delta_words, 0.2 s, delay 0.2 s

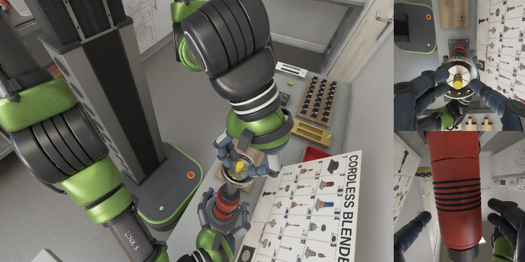R 82 532 169, 34 13 93, -94 0 34, 81, tips 0 -49 146, 12 48 147, -12 48 147. L 86 329 175, 0 100 0, 79 0 -62, 29, tips 0 23 145, 12 -22 147, -12 -22 147. Base. Camera 1434, 0 79 61, 100 0 0

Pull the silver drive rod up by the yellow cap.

R right 0 close 10t500507500i500494500m500494500 L right 0 open 1t500500500i500500500m500500500 B500500500
